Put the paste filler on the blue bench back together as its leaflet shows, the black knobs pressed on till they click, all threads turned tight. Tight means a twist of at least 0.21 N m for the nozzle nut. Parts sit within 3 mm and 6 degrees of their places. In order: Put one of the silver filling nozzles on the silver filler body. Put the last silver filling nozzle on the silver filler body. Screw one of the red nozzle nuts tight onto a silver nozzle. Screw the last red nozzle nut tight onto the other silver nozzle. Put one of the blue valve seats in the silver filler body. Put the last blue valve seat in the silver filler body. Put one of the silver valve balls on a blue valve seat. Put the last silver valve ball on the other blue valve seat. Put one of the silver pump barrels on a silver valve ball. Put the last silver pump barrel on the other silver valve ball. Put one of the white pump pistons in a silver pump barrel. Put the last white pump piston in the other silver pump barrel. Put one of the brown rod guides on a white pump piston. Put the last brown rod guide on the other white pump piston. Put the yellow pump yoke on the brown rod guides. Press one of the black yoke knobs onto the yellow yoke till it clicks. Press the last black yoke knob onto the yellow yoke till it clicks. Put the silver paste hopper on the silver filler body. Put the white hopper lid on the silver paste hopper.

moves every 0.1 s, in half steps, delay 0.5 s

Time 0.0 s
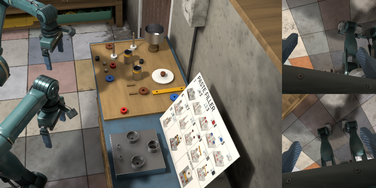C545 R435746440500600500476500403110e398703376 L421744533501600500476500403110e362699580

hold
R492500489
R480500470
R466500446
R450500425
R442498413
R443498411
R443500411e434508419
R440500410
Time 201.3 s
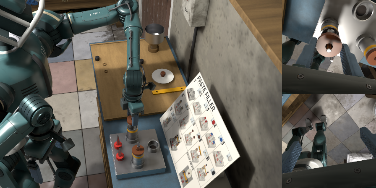C545 R443715388500600500470500405110e389689344 L500772475500600500535500407044e495693547

L500512500
L500512500
L500512500
L500512500
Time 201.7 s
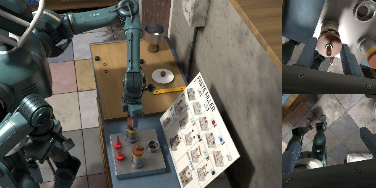C545 R443715388500600500470500405110e389689344 L500774475500600500535500406044e495694546

L500510500
L500510500
L500512500
hold
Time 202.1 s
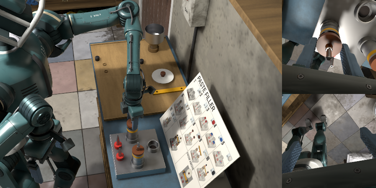C545 R443715388500600500470500405110e389689344 L500777475500600500535500406044e496695546

hold
L501504502500502500516
hold
hold
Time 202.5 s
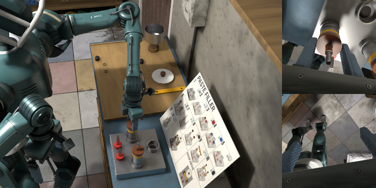C545 R443715388500600500470500405110e389689344 L500779475500600500536500407044e496697546

L500498500
hold
hold
L500500500
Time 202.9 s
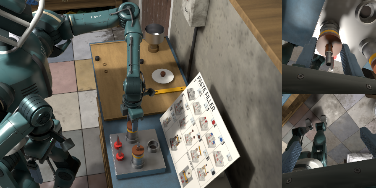C545 R443716388500600500470500405110e389689344 L500779475500600500535500406054e496697546

hold
hold
L502480503
L509460509
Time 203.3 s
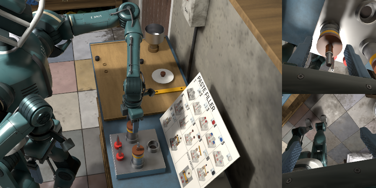C545 R443715388500600500470500405110e389689344 L500779475500600500535500406060e496697546

L533458528
L555472549500502503500
L568494567500504503500e483500552
L567512572500506500484e484506546
L562520579e482510547
L554522584500504500500
